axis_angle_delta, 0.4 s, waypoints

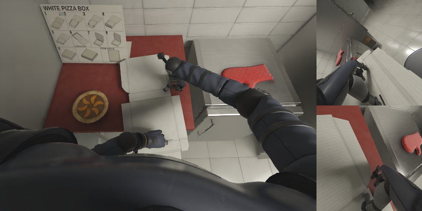R 514 19 892, -30 29 -91, 65 -63 -42, 28, tips 16 17 107, 16 77 107, 6 44 74, -10 40 66, -22 39 59. L 227 42 863, 23 5 -97, -21 98 0, 67, tips 15 12 123, 15 -97 126, 6 -43 75, -10 -40 66, -22 -39 60. Base. Head 11 66. Camera 108 11 1573, 40 7 -91, 18 -98 0

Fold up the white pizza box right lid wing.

right position: 2.4 2.1 -1.1; rotation: -0.01 -0.05 1.00 1.6; gripper: 2.8; thumb: 0.0 0.0 0.0; index: 0.0 0.0 0.0; middle: 0.0 0.0 0.0; ring: 0.0 0.0 0.0; little: 0.0 0.0 0.0
left position: 0.0 0.1 0.0; rotation: 0.94 0.03 0.34 0.1; gripper: 6.7; thumb: 0.0 0.0 0.0; index: 0.1 0.0 0.0; middle: 0.0 -0.1 0.0; ring: 0.0 0.0 0.1; little: 0.0 0.0 0.0
base: 0.0 0.0 0.0
